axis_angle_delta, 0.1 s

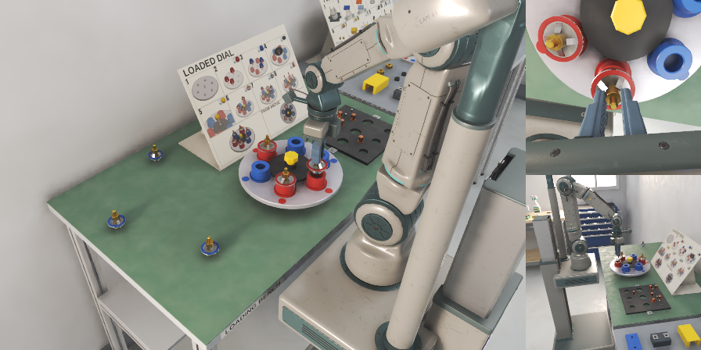R 309 -104 140, -1 0 -100, 26 -97 0, 16. Base. Camera -211 710 885, 50 -58 -64, -76 -65 0

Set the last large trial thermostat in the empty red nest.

position: -0.1 0.0 -0.4; gripper: 0.0
